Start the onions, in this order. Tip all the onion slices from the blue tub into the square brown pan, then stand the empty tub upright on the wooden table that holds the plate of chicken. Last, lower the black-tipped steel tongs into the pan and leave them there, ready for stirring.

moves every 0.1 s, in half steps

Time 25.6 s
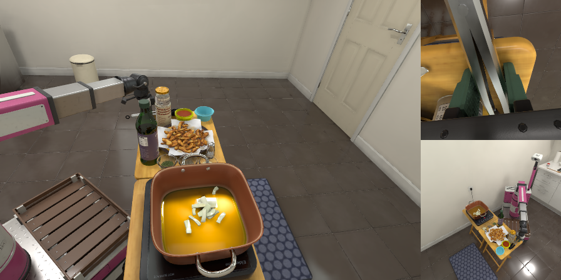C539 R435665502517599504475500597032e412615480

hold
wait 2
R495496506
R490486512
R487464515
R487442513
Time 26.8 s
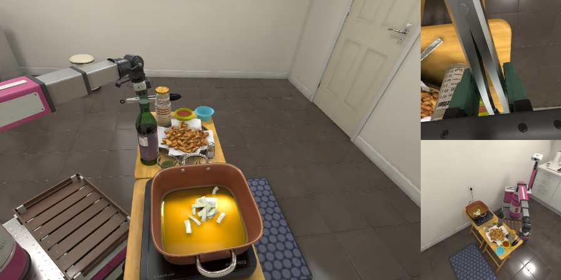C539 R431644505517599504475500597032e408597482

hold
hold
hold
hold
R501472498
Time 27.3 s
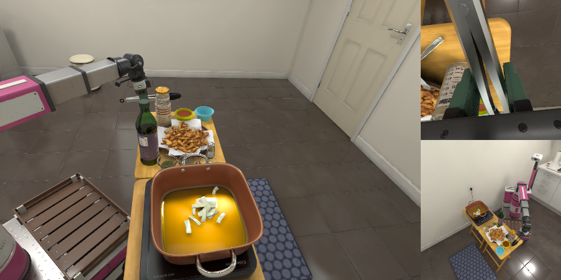C539 R431643505517599504475500597032e408596482

R504442495
R505406494
R506384492
R508372491
R509370489
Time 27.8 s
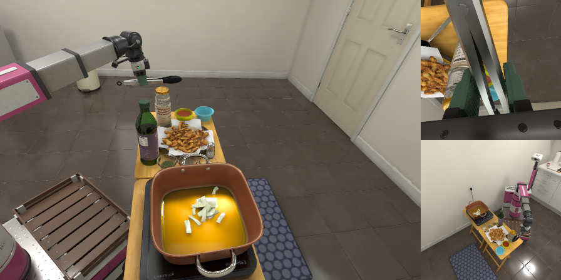C539 R432617503517599504475500597032e409575481

R510370488
R511372480
R516378464
R523388447
R532410423501502498500
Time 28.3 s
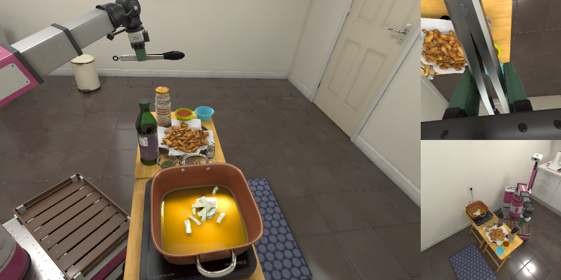C539 R437586494517599504475500597032e412548475

R539432402
R543458388498502499500
R544476383
R544490381498502499500
R545496379
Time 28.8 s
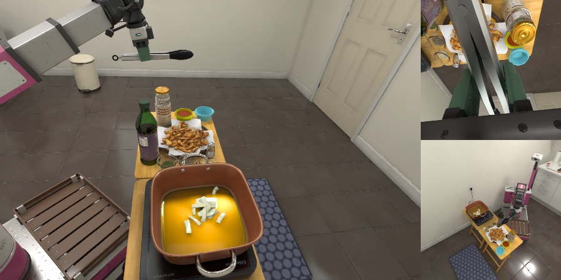C539 R447578464517598504477500597032e421539450

R545500379
R545500379
R546498378498502499500
R546498378
R545498379
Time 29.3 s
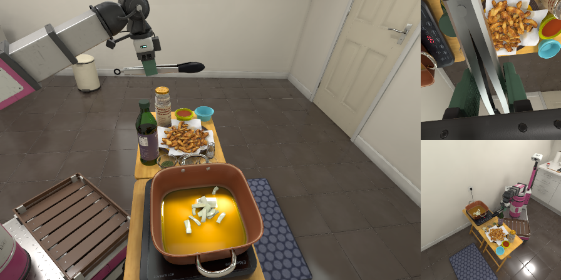C539 R459578433517598504477500597032e430540422

R545500379500502500500
R545500379
R545498379498502499500
R545498379
R545498379498502499500
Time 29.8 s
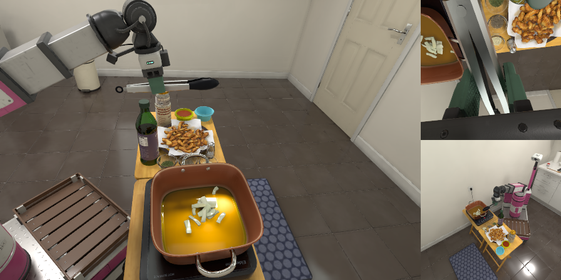C539 R470578402517598504479500598032e439540395

R545498379
R547498380
R547498380
R547498380498502499500
R545500379
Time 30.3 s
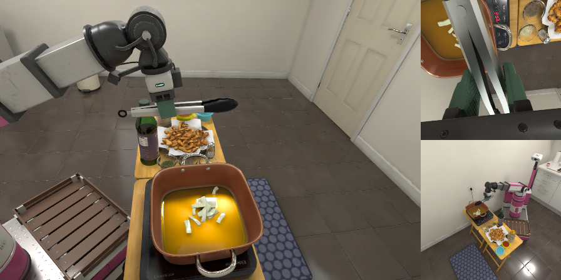C539 R482578371517598504480500598032e449540368

R545502379
R547512380499502502500
R544526383497502503500
R538550394496502507500
R529574408497500510500
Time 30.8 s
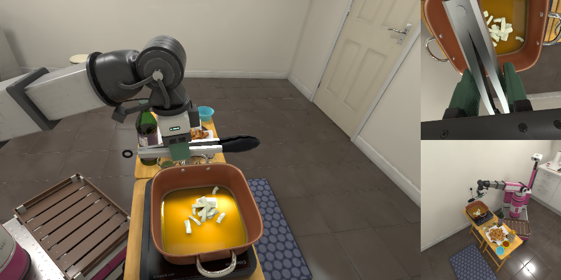C539 R492586341513599503481500598032e461544343

R520598431496500515500
R511614455496500517500
R503622474495500519500
R498620480496500517500
R497598487496500515500
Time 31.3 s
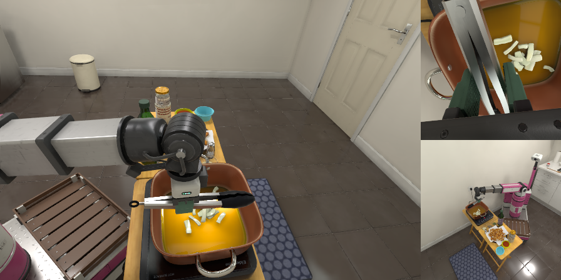C539 R494616331497600500481500598032e470569334

R499570492497500510500
R500534497498500506500
hold
R499496502
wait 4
R497496503
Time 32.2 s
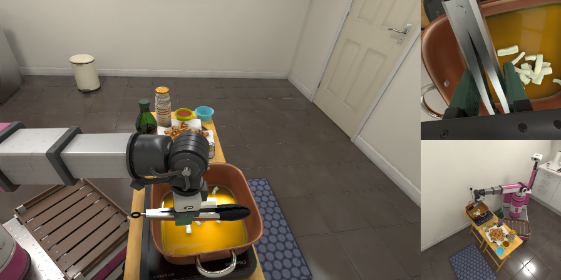C539 R494623330493600498481500598032e472577333

hold
hold
hold
R500508503500500503500
R503520503499500507500
R503536503497500513500
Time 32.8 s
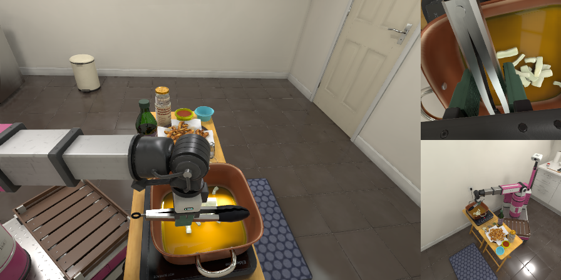C539 R494625330491600498481500598032e473579333

R504544501497500516500
R503542503497500513500
R502528501
R500516503499500502500
R500508500499500502524
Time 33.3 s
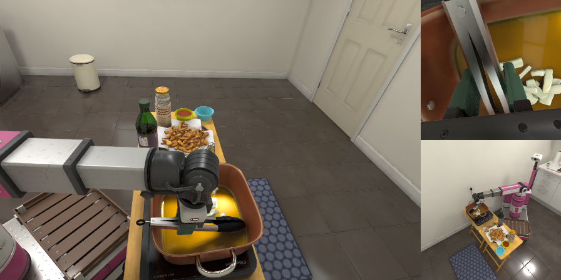C539 R494635330482598496481500598032e478588334

hold
R500500500
hold
hold
hold
R500474503502500491500
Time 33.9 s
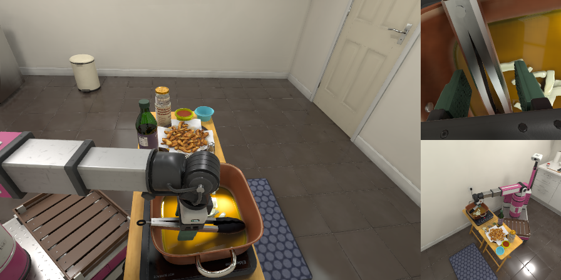C539 R495635330481598496481500598056e479589334

R500450503504500485506
R489422501504500480500
R477406499503500477519
R459400500505500478500
R444404498504500483513
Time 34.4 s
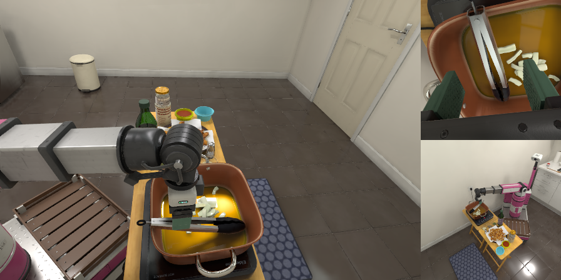C539 R491616330498600500481500598075e467572333

R437408498503500487500
R437410498502500488506
R447426498500500490500
R462446499501500493500
R480470499501500496500
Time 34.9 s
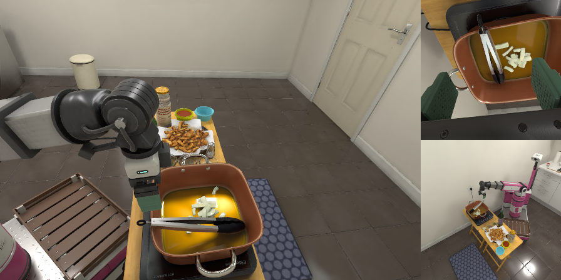C539 R477597329508600501481500598094e449555331

hold
R499498502
hold
hold
hold
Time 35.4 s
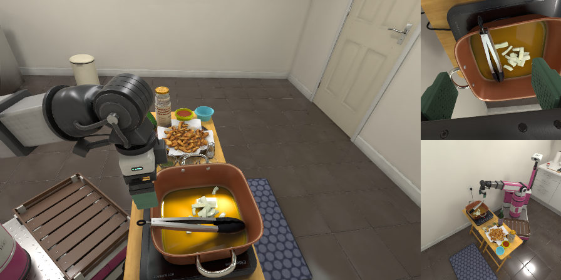C539 R476596329509600502481500598094e448554331

hold
hold
hold
hold
